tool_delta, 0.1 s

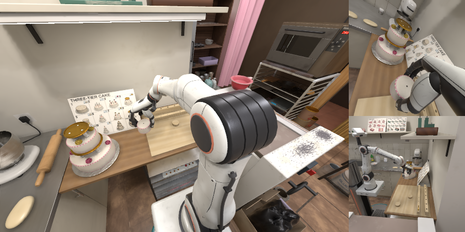R -189 513 503, 1 100 0, -98 1 18, 77, tips 22 16 177, 33 114 178, 9 115 178, -14 60 80, -31 59 73. Base. Camera 1599, 0 66 75, 100 0 0

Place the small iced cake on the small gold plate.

R523537464499500501484t500507500i499495500m500497500r500500499l501500500 B500500500
